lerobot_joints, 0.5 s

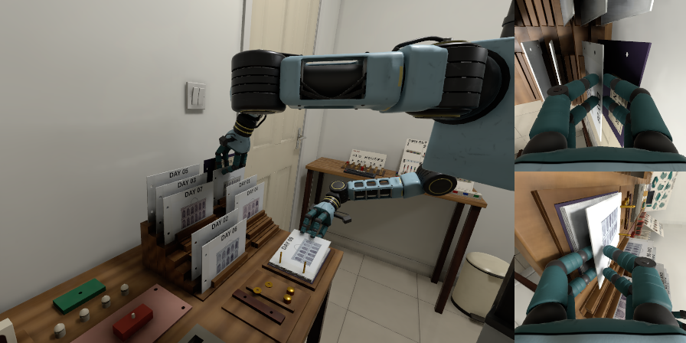R joints 23 6 -49 61 89 -62 -94, 377 116 44, -23 85 -47, -12 45 89, 7, tips 18 -12 130, 19 12 131, -19 11 130, -19 -12 131. L joints 83 53 -92 90 -116 73 67, 591 317 228, 35 17 -92, 83 39 39, 2, tips 19 9 131, 19 -9 131, -19 -10 131, -19 9 131. Torso joints 811. Base. Camera -101 684 454, 78 -56 -28, -56 -83 8
{"right_j1.pos": 23.4, "right_j2.pos": 6.1, "right_j3.pos": -48.5, "right_j4.pos": 61.3, "right_j5.pos": 88.7, "right_j6.pos": -62.0, "right_j7.pos": -94.3, "right_grip.pos": 6, "right_thumb_x.pos": 18.3, "right_thumb_y.pos": -11.9, "right_thumb_z.pos": 130.1, "right_index_x.pos": 18.6, "right_index_y.pos": 11.5, "right_index_z.pos": 130.6, "right_middle_x.pos": -18.6, "right_middle_y.pos": 11.4, "right_middle_z.pos": 130.3, "right_ring_x.pos": -18.6, "right_ring_y.pos": -11.8, "right_ring_z.pos": 130.5, "left_j1.pos": 83.1, "left_j2.pos": 53.2, "left_j3.pos": -92.3, "left_j4.pos": 90.3, "left_j5.pos": -115.6, "left_j6.pos": 72.6, "left_j7.pos": 67.5, "left_grip.pos": 2, "left_thumb_x.pos": 18.6, "left_thumb_y.pos": 8.8, "left_thumb_z.pos": 131.4, "left_index_x.pos": 18.6, "left_index_y.pos": -9.5, "left_index_z.pos": 130.9, "left_middle_x.pos": -18.6, "left_middle_y.pos": -10.2, "left_middle_z.pos": 130.8, "left_ring_x.pos": -18.6, "left_ring_y.pos": 9.3, "left_ring_z.pos": 131.1, "t1.pos": 811.4, "forward.pos": 0.0, "left.pos": 0.0, "turn_left.pos": 0.0}

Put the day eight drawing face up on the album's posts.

{"right_j1.pos": 21.4, "right_j2.pos": 9.8, "right_j3.pos": -43.8, "right_j4.pos": 64.6, "right_j5.pos": 94.3, "right_j6.pos": -65.9, "right_j7.pos": -103.5, "right_grip.pos": 6, "right_thumb_x.pos": 18.3, "right_thumb_y.pos": -11.7, "right_thumb_z.pos": 130.1, "right_index_x.pos": 18.6, "right_index_y.pos": 11.7, "right_index_z.pos": 130.5, "right_middle_x.pos": -18.6, "right_middle_y.pos": 11.5, "right_middle_z.pos": 130.3, "right_ring_x.pos": -18.6, "right_ring_y.pos": -11.9, "right_ring_z.pos": 130.5, "left_j1.pos": 86.4, "left_j2.pos": 45.2, "left_j3.pos": -87.9, "left_j4.pos": 70.8, "left_j5.pos": -97.8, "left_j6.pos": 84.6, "left_j7.pos": 51.2, "left_grip.pos": 0, "left_thumb_x.pos": 18.6, "left_thumb_y.pos": -17.0, "left_thumb_z.pos": 115.8, "left_index_x.pos": 18.6, "left_index_y.pos": 25.5, "left_index_z.pos": 106.1, "left_middle_x.pos": -18.6, "left_middle_y.pos": 24.5, "left_middle_z.pos": 106.5, "left_ring_x.pos": -18.6, "left_ring_y.pos": -25.0, "left_ring_z.pos": 106.2, "t1.pos": 811.4, "forward.pos": 0.0, "left.pos": 0.0, "turn_left.pos": 0.0}
